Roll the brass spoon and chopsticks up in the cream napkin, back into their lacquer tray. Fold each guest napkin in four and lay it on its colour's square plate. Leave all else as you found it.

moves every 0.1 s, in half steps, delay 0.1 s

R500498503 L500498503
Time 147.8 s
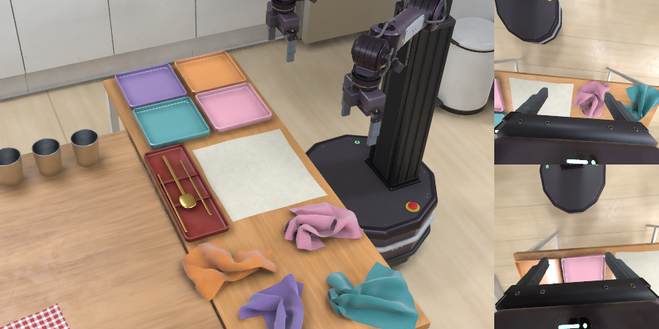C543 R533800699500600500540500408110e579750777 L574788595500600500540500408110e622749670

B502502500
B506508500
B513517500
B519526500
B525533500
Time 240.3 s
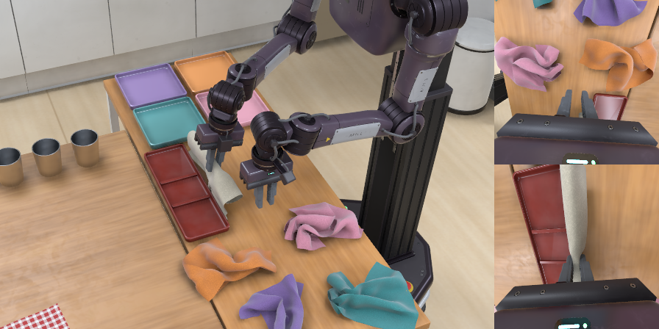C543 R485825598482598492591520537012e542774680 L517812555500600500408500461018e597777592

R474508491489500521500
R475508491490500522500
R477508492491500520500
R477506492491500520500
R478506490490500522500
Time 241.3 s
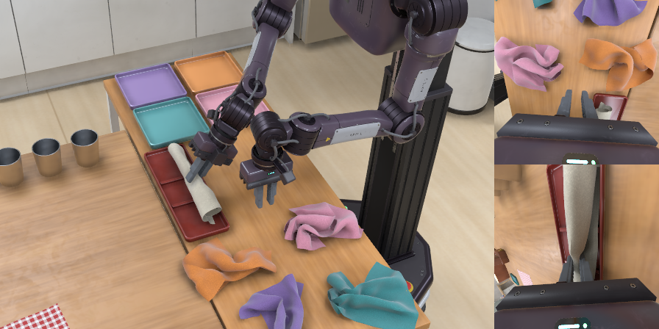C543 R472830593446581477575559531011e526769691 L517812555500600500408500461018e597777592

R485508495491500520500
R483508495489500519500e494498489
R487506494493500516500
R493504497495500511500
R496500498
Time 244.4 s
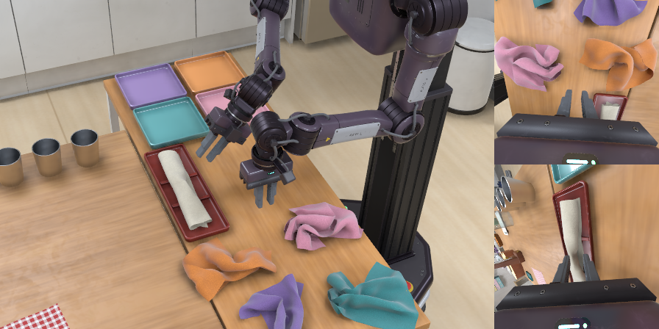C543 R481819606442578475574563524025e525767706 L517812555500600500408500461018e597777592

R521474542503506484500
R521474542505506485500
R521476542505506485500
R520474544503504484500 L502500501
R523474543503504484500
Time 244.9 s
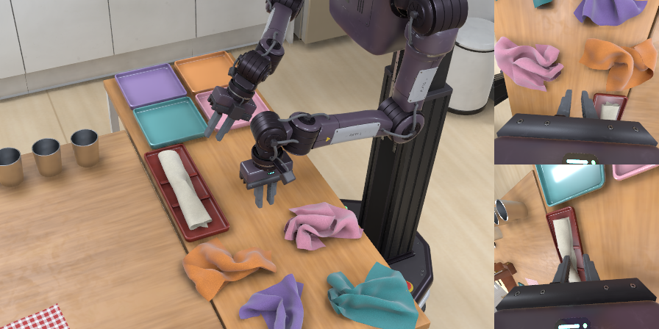C543 R486813618454587481584549521025e536770714 L517812555500600500408500461018e597777592

R518478534503504488500
R510486522503504493500
R506492511
hold
R502500501500500500500 L502498501
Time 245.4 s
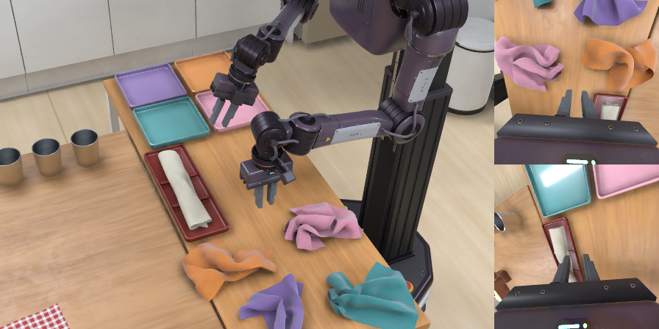C543 R489808625461591483589542520025e546772715 L517812555500600500408500461018e597777592

hold
hold
L508504508500508500524
L515510515500516500500
L523514523500524500500
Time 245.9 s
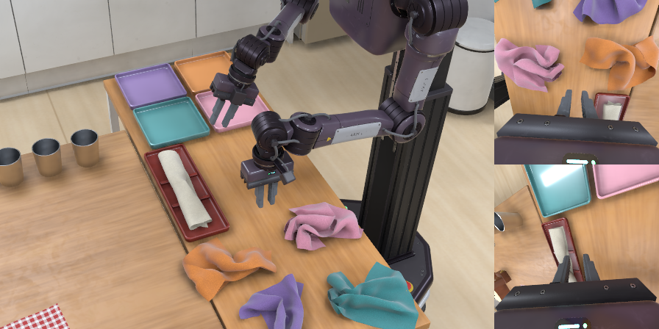C543 R489809625461591483589542520025e546772715 L518813556500600500406501465018e598777592

L528516525500532500500
L531520529498534499500
L529520528498534499500
L529520528500532500500
L529520528501532498500
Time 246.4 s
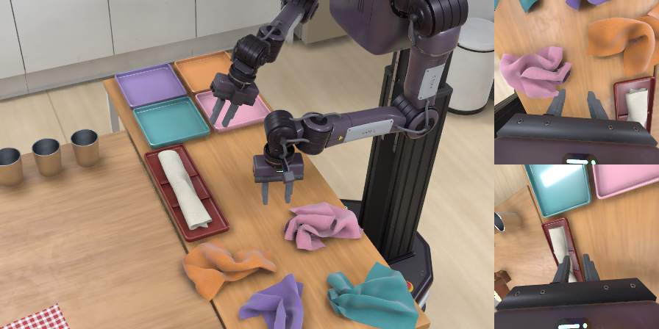C543 R489809625461591483589542520025e546772715 L525818563501600499400501494042e606777596

L529520528500534500500
L529520528500534500500
L531520529500532500500
L529520528500532500500
L526524526501534498500
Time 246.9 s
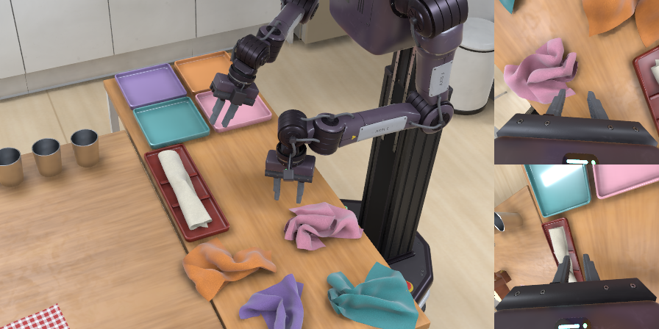C543 R489809625461591483589542520025e546772715 L533824571501600499403501525042e615776599

L523530523501532498500
L519544517500518500500
L515554511
L510546507
L505532502
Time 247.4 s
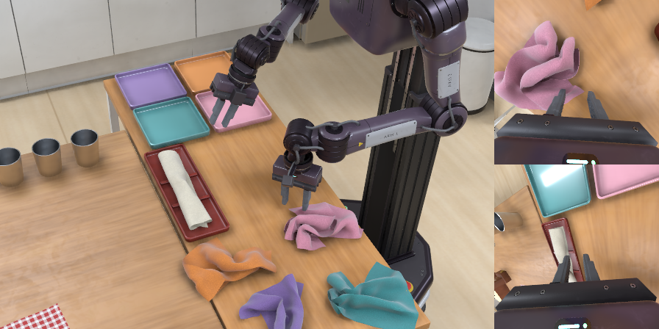C543 R489809625461591483589542520025e546772715 L538835576502600499409502542042e623775595

L502516501
L502504501
hold
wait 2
L499502502
L497506503
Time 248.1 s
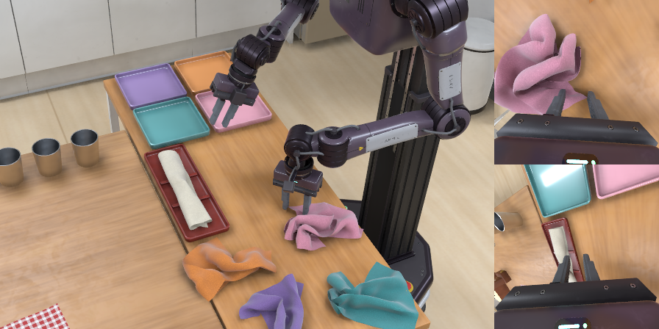C543 R489809625461591483589542520025e546772715 L538838576501600499409502542042e624774593

L497508503
L500506500
L502506501
L502506501500500500496
L504506500
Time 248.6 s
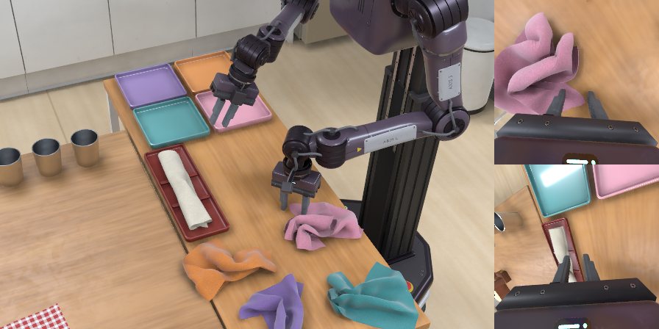C543 R489809625461591483589542520025e546772715 L537839576501600498409502542042e623775591

L506504501502502501491
L507504499
L507504499500500500487
L507504499
L507504499500500500495
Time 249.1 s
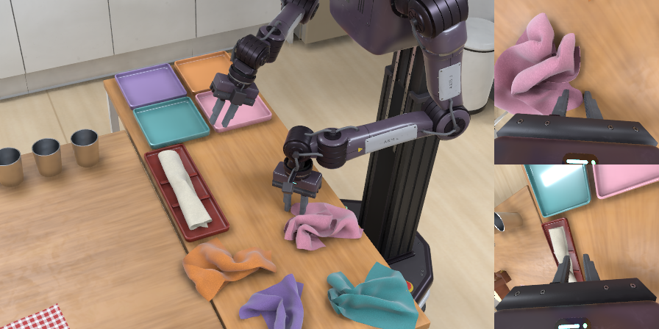C543 R489809625461591483589542520025e547772715 L538839576502600499409502542029e623775592

L507506499
L507506499502500501496
L507504499
L507504499500500500496
hold
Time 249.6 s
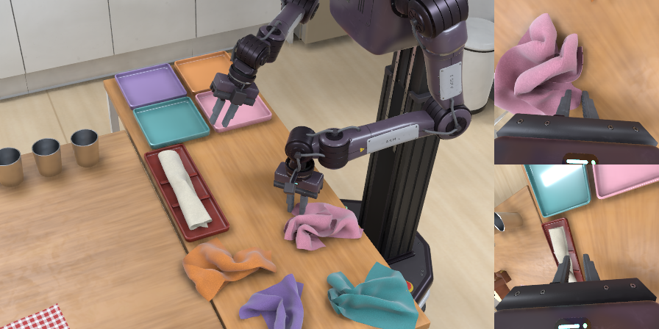C543 R489809625461591483589542520025e547772715 L539839576501600499409502542020e624774592

L509506500500500500496
L510504498
L509504500500500500497
L507506499
L507506499501500498497
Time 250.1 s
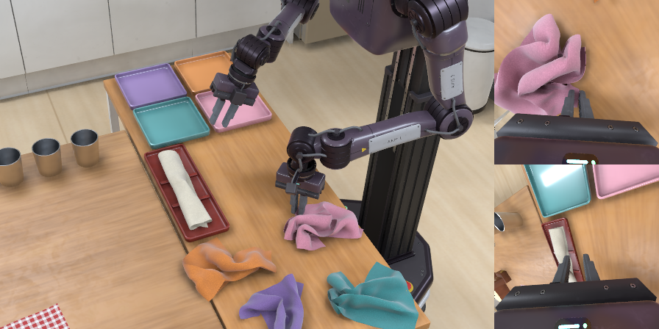C543 R489809625461591483589542520025e546772715 L540839575501600498409502542008e625774592

L509504500
L509506500
hold
hold
L506504501
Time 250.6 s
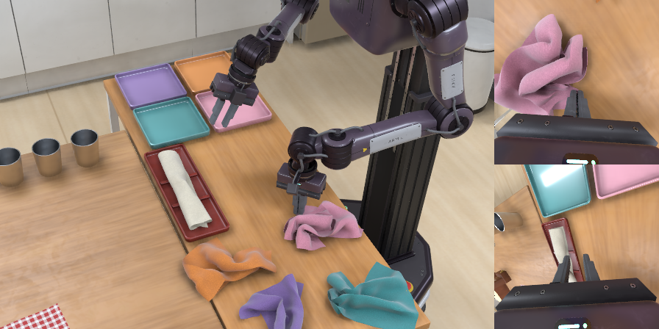C543 R489809625461591483589542520025e546772715 L540839575501600499409502542002e625774593

hold
hold
L504506500
hold
hold
hold
L504504500
hold
hold
L504506500500500500500
hold
hold
L504504500
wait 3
L504506500
hold
hold
L504504500
hold
hold
L504506500
hold
hold
L504504500
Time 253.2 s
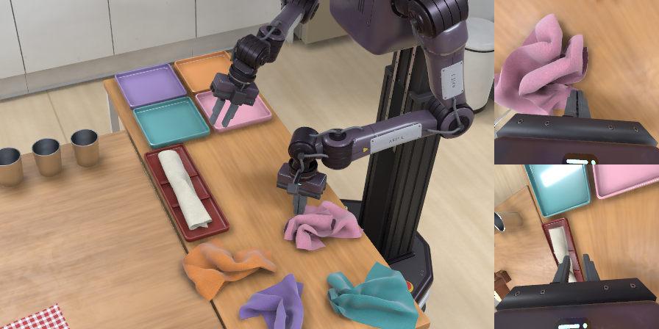C543 R489809625461591483589542520025e546772715 L540839575501600499409502542001e626774593

hold
hold
L504506500
hold
hold
L504504500
hold
hold
L504506500
hold
hold
L504504500
hold
hold
L504506500
hold
hold
L504504500
hold
hold
L504506500
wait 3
L504498500
L502490501
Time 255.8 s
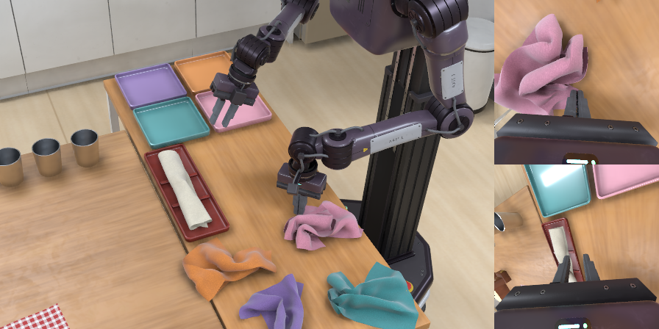C543 R489809625461591483589542520025e546772715 L540839575501600499409502542002e626774593

L499478502
L497470503
R502498501 L497468503
L495470502
L502500501
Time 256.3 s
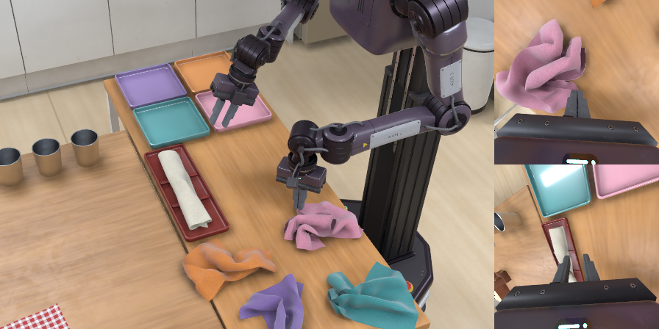C543 R489809625461591483589542520025e546772715 L540833575501600499409502542001e624774596

hold
hold
hold
hold
L502500501500500500540
L502500501500500500540
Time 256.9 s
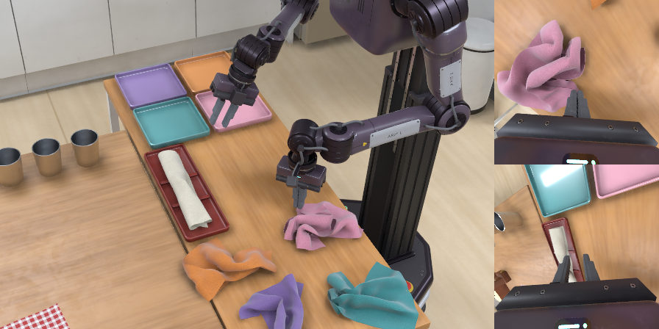C543 R489808625461591483589542520025e546772715 L540834575502600499409502542001e624774596

L502500501500500500540
L500498500500500500540
L500498500500500500540
L502500501500500500540
L502500501500500500530
hold
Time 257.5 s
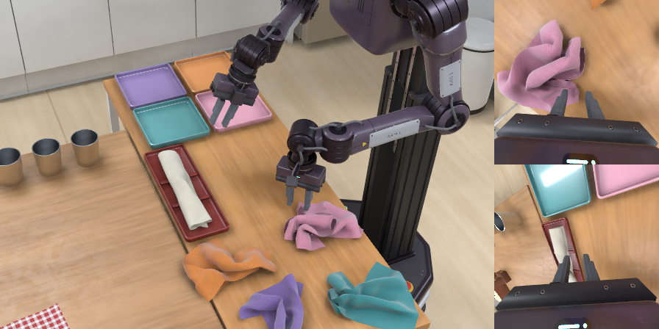C543 R489809625461591483589542520025e546772715 L540834575502600499409502542041e624774596

hold
hold
L505498502499500502480
L510498507501498503500
L515498511501496503500
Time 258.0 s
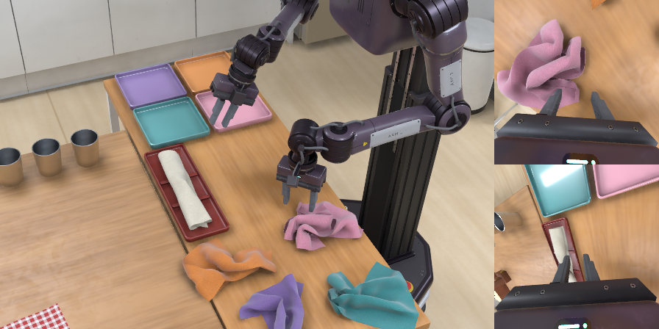C543 R489809625461591483589542520025e546772715 L540834576501600499409502542056e625774596

L516500514501496503500
L515506511
L511512509501498503500
L507516505
L504518502500498500500
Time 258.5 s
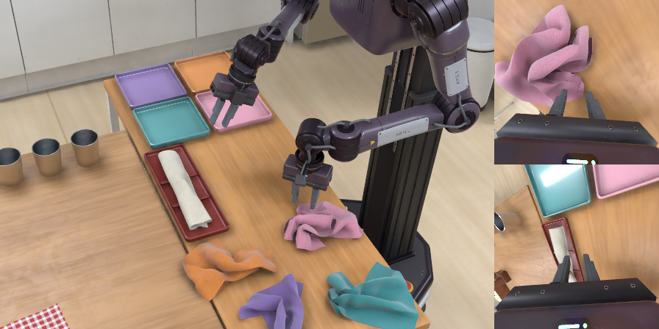C543 R489809625461591483589542520025e546772715 L543835578499600500408499539036e630772596

L502516501
L502510501
hold
L502500501
L502500501
hold
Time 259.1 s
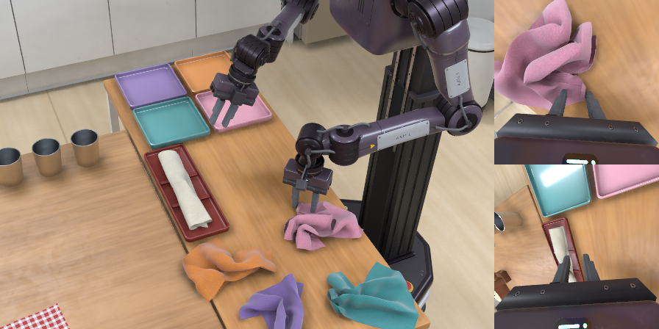C543 R489809624461591483589542520025e546772715 L544839578499600500408499538036e630772593

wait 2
L502500501
L502502501
L502504501
L500504500
L500504500
L502504501500500500495
hold
